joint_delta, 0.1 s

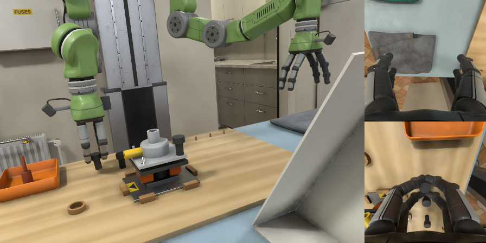R joints 8 -25 62 65 134 128 -53, 445 -248 61, 0 0 -100, -100 1 0, 0, tips 19 -5 147, 18 6 147, -18 5 146, -18 -6 146. L joints 25 -8 68 51 122 145 -173, 478 386 153, 0 0 -100, 0 -100 0, 126, tips 18 74 147, 18 -74 147, -18 -74 147, -18 74 147. Torso joints 811. Base. Camera 1091 -290 280, -89 38 -25, 41 91 -9

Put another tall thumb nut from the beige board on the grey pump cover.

R495493535490479532447500t500508496i500488494m500489495r500511495
